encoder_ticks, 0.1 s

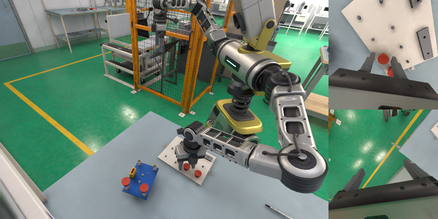R joints -19 125 36 105 -55 92 -147, 377 -317 359, 0 0 -100, 0 100 0, 110. L joints 71 62 -97 119 -110 74 -30, 351 246 32, 0 0 -100, -100 1 0, 46. Torso joints 478. Base. Camera 565 616 647, -20 -76 -61, -98 21 6
1827,3474,2454,3244,1422,3092,371,110,2853,2752,947,3397,797,2888,1704,46,478,0,0,2048

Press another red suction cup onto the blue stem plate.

1827,3474,2454,3244,1422,3092,371,110,2853,2752,947,3398,797,2888,1704,46,478,0,0,2048
